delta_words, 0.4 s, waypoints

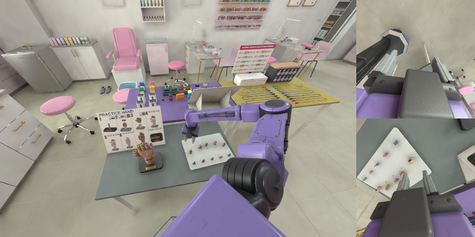R 74 646 451, 0 100 -1, -96 0 28, 38. L -493 431 -191, 0 100 0, -75 0 66, 94. Head -42 45. Camera 800, 0 71 71, 100 0 0

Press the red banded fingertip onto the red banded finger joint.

R right 90 down 88 away 30 ccw 24 L right 0 tipaway 0
